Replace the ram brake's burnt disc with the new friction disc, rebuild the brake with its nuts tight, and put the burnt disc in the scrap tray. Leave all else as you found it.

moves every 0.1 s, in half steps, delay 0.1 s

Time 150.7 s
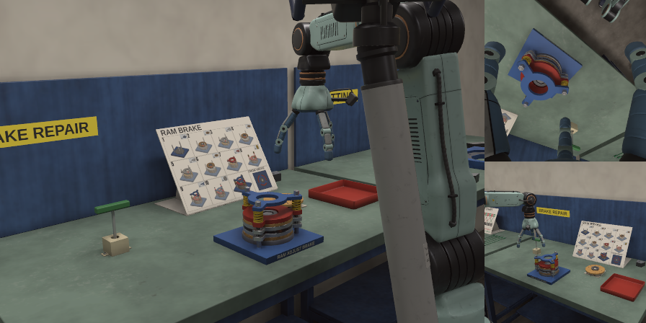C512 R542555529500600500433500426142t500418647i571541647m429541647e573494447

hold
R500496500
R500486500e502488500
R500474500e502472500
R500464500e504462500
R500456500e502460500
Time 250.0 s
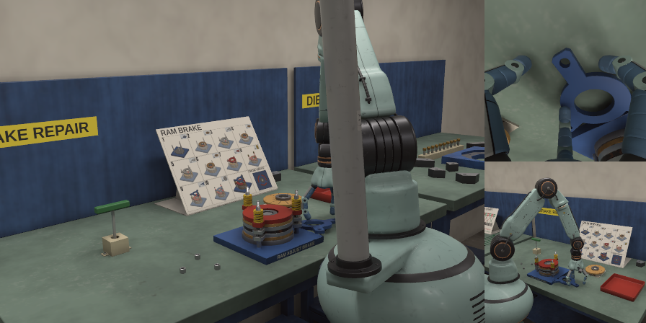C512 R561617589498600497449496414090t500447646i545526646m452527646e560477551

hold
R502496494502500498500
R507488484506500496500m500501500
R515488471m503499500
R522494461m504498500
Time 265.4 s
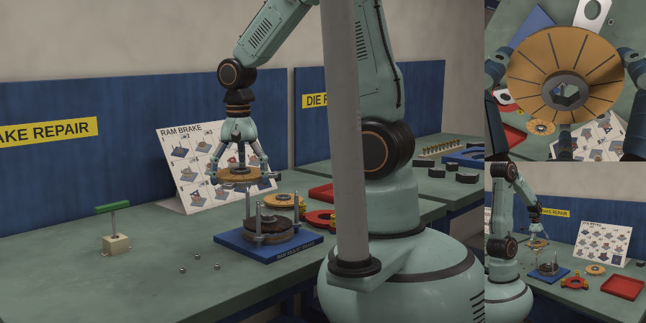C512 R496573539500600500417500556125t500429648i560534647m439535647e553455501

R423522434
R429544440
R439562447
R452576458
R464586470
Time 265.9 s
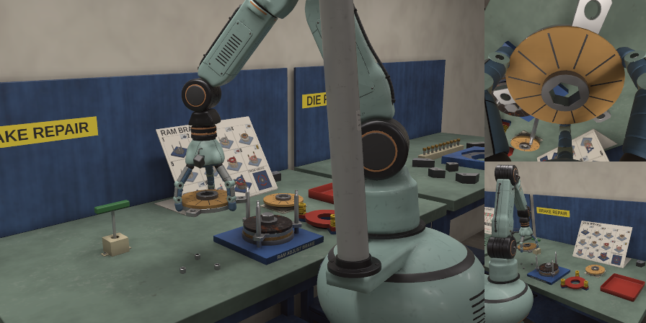C512 R477586523501600500417500556125t500429648i560534647m439535647e537460504

R475594479
R483594487
R492582492
R496568496
R500546500
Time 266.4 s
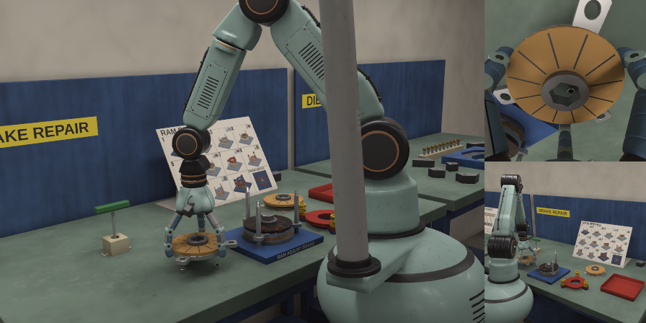C512 R472612519500600500417501556125t500429648i560534647m439535647e516472508

R502528500
R502510500
R500498500
hold
hold
R500504500t500525502i465480499m535480500
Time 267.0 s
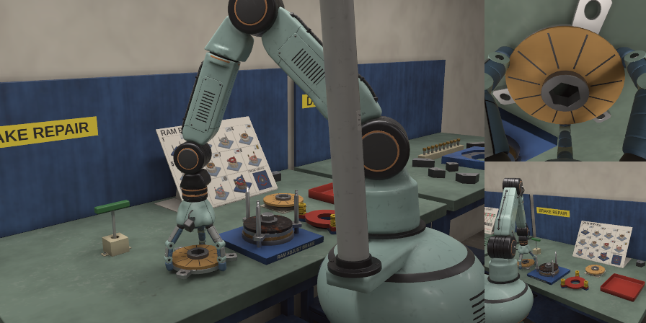C512 R472618519500600499417500556125t500429648i560534647m439535647e510477510

Rt500506501i492495502m508495502
Rt500499500i501501500m499501500
Rt500497500i503502500m497502500
Rt500494500i505503500m495503500
Rt500491499i509506500m493505500
Rt500493499i507504500
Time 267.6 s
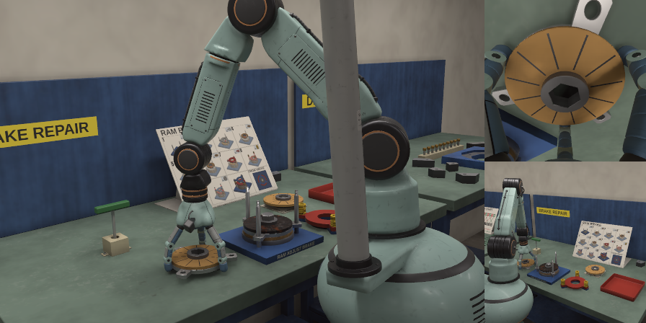C512 R471619519500600500417500556134t500424648i564537647m434537647e510478510

hold
Rt500501500
R500498500t500501500
R500492500
R500476500
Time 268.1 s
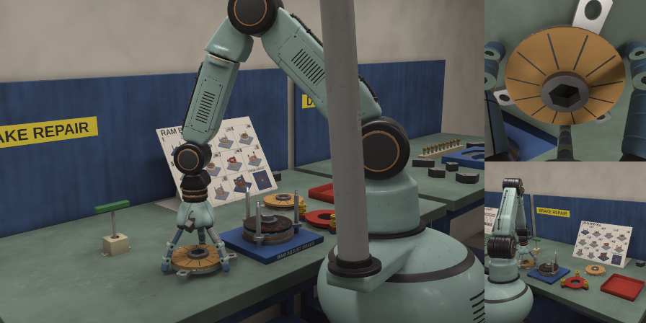C512 R472619519500600500417500556142t500418647i571541647m429541647e510478510

R502454500
R502428500
R504408504
R513394511
R525390521500500498500
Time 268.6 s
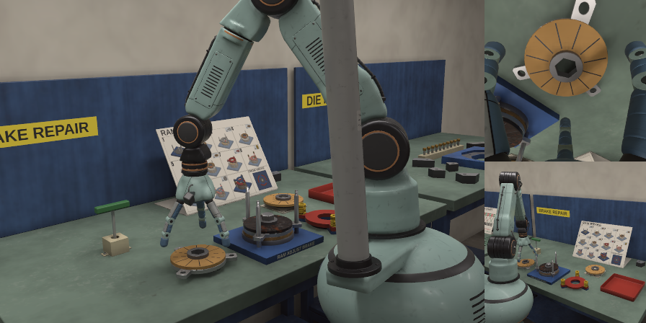C512 R472600519499600500417499556142t500418647i571541647m429541647e521469507

R540398534
R554410547
R571430560
R580452570
R586474578
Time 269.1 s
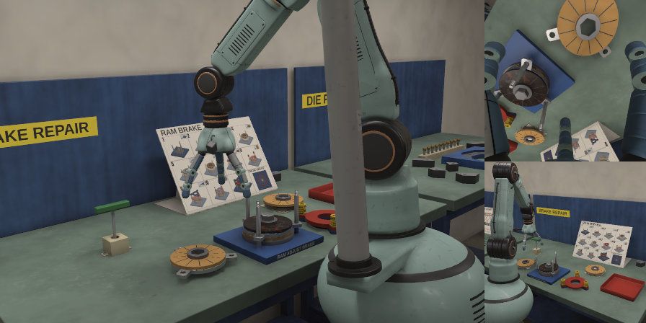C512 R487576531499600499417500556142t500418647i571541647m429541647e545457503

R588494578
R590514578
R584532574
R571554562
R550570546
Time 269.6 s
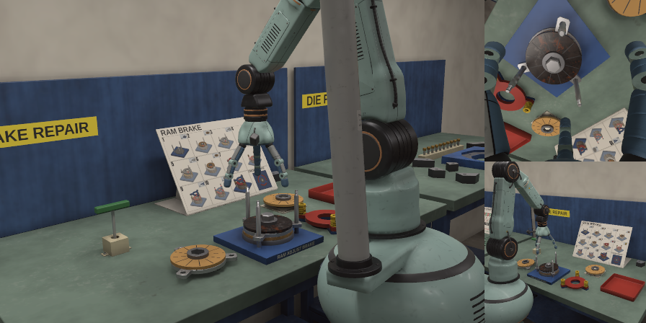C512 R510579551499600499417500556142t500418647i571541647m429541647e554456504

R527576523
R508574508
R502568502
R500562500
R500558500
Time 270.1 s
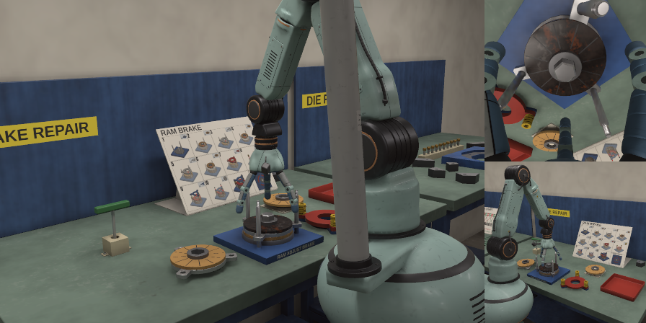C512 R515598555500600499417501556142t500418647i571541647m429541647e545461517

R500554500
R500542500
R502528500
R502512500
hold
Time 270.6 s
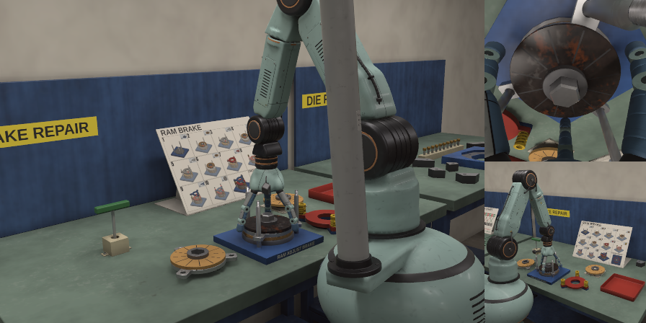C512 R516609555500600500417501556142t500418647i571541647m429541647e537467526

hold
Rt500508500i493496500m507496500
Rt500512500i489494500m511494500
Rt500511500
Rt500507500i495497499m505497499
Rt500508503i485492504m514492504
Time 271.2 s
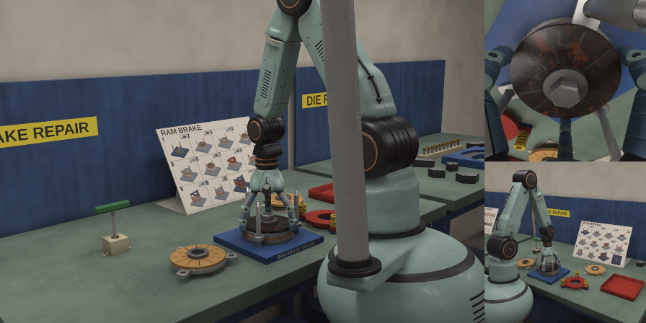C512 R516609555500600500417500556129t500428647i563536647m437536647e537467526

Rt500524504i465480503m535480503
Rt500539501i447470495m552470495
hold
R500498498m550471494
R500482498
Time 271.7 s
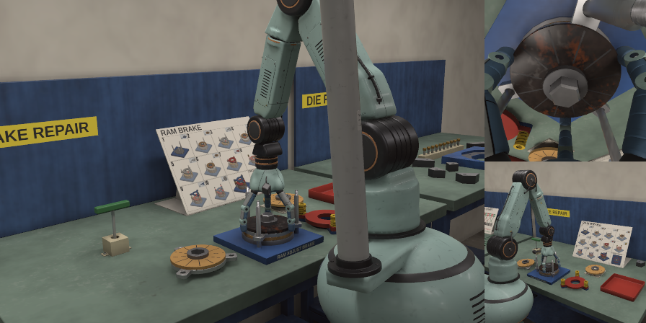C512 R516609555500600500417500556125t500430648i561535648m439535648e537467526

R500464500i449471494
R500446500m551471494
R500436500
R500434500
R500434500
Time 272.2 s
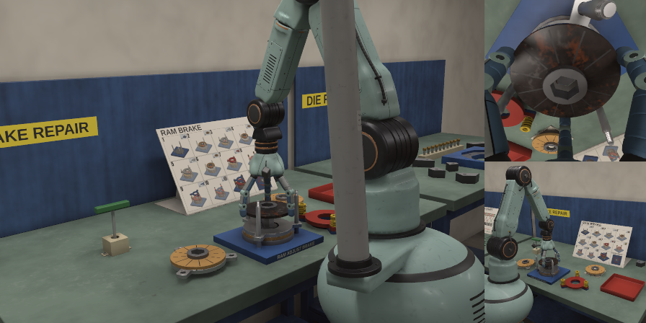C512 R515597555500600500417500556125t500429648i561535648m439535648e543462519

R502430500
R508428510
R526434535
R543448560
R556472579
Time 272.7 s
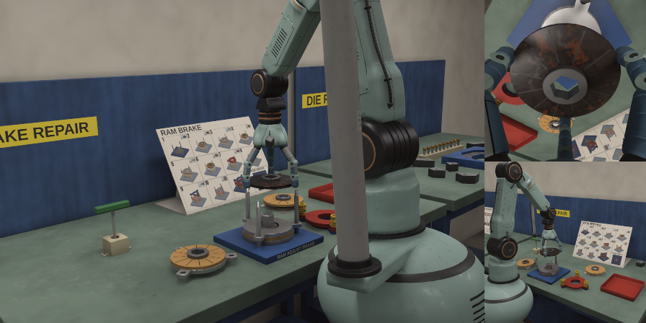C512 R520579560500600500417500556125t500429648i561535648m439535648e554456507

R561494589
R565508593
R565514591
R565518591
R565520589
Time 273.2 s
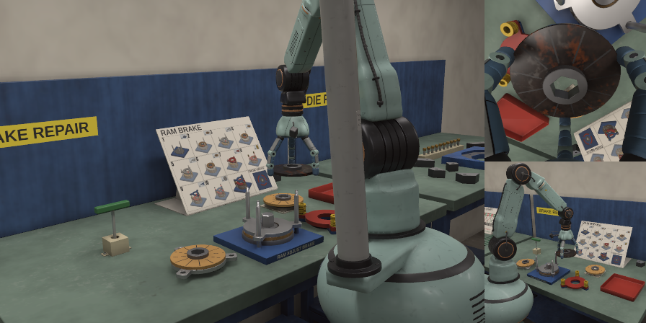C512 R537579584500600499417500556125t500429648i561535648m439535648e555459518

R565522589
R565524589
R563528589
R563530589
R563530589
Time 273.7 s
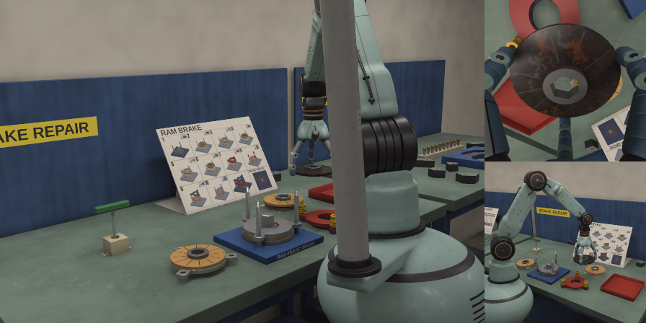C512 R555586608500600499417501556125t500429648i561535648m439535648e558468538

R562532587
R562534587
R562534587
R562536587
R560538585
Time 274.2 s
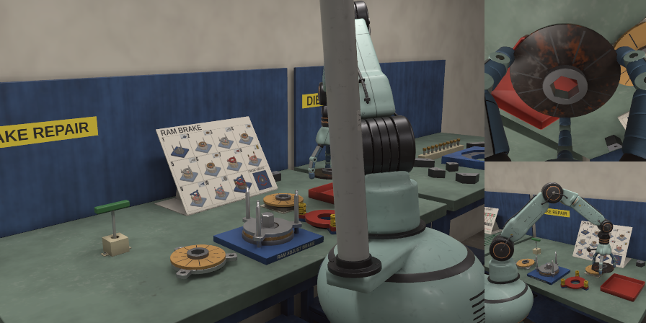C512 R573595631500600499417501556125t500429648i561535648m439535648e565482557

R558540583
R556542577
R545540566
R535534550
R520526531i449470494m552472494
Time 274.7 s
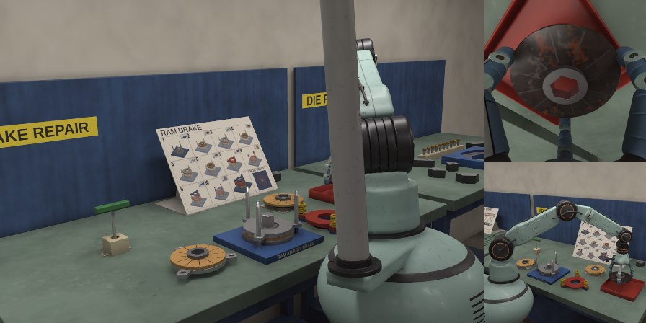C512 R588606651500600499417501556125t500429648i561535648m439535648e575504573

R511520517502502500500
R504510506
hold
R500498500502500500500
hold
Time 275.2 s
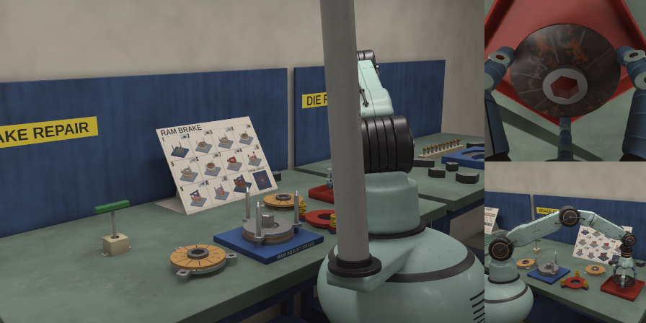C512 R590610654500600500417500556125t500429648i561534648m440535648e577512576

hold
R504508500500500498500
R508522500
R506532500
R502534500
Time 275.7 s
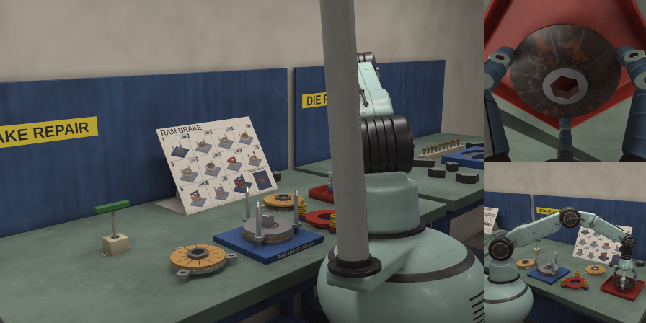C512 R591613654501600500417501556125t500429648i561534648m440535648e577513576

R500530500
R500520500
R500508498
R500502498
R500502500498500498500
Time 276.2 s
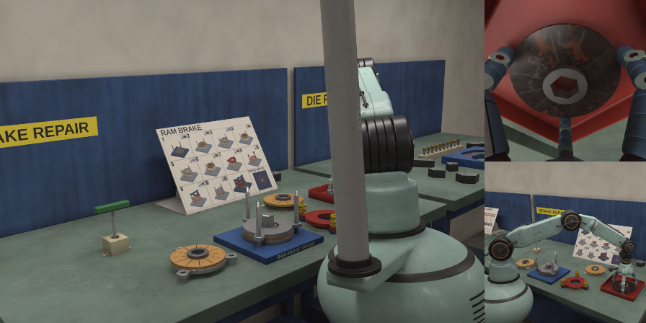C512 R591619654501600500417500556125t500429648i561535648m440535648e577517578

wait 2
R500504498t500527502i460477499m539478499
Rt500509501i486492502m513492502
R500504500t500499500i501500500m499500500
Rt500497500i503502500m497502500
Rt500496500i504502501m496503501
